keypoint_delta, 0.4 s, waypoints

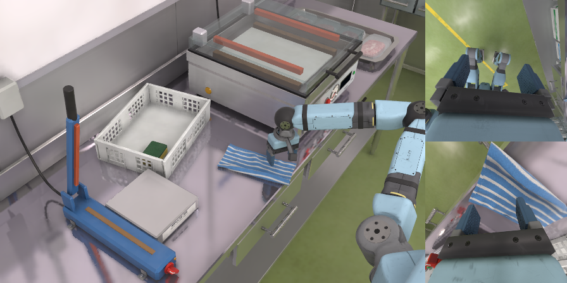R 247 1162 1233, 1 100 0, -93 1 -36, 71. L -30 1041 435, 0 100 0, -15 0 99, 94. Camera 2071, 1 66 75, 100 -1 0

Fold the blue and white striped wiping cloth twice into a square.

R491500504493500491506500508 L500500500
